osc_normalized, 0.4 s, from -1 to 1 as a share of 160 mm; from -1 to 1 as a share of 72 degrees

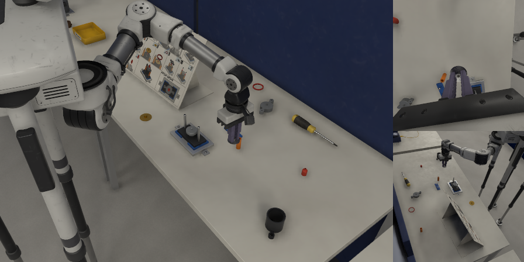R 668 -6 133, 1 0 -100, -96 -29 -1, 12. Base. Camera 244 -856 988, 25 71 -66, 94 -33 0

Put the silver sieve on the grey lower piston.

[-0.334, 0.620, 0.039, 0.000, 0.000, 0.000, 1.00, 0.000, 0.000, 0.000]
